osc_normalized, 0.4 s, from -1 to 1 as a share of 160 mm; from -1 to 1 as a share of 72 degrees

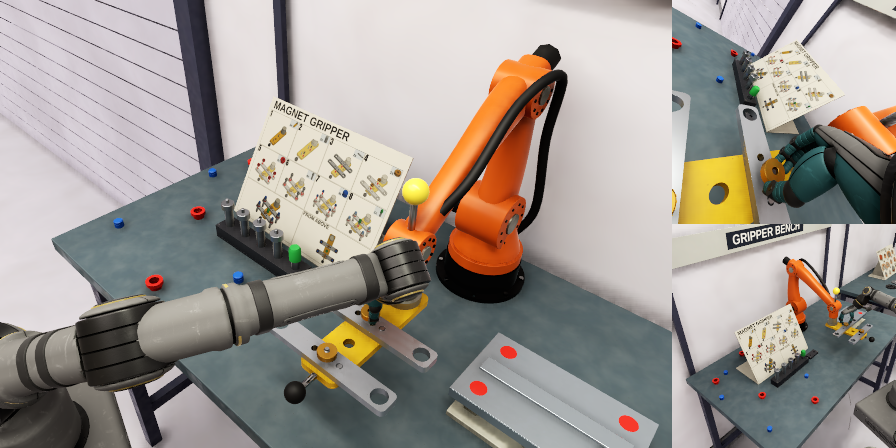R 568 -124 174, -3 5 -100, 58 81 3, 20, tips 13 20 104, 18 55 106, 4 52 104. Base. Camera 204 -597 782, 42 68 -60, 86 -52 1

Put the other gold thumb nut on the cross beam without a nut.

[-0.002, 0.000, -0.012, 0.000, 0.000, 0.000, 0.86, 0.000, 0.000, 0.000, 0.000, 0.000, 0.000, 0.000, 0.000, 0.000, 0.000, 0.000, 0.000]
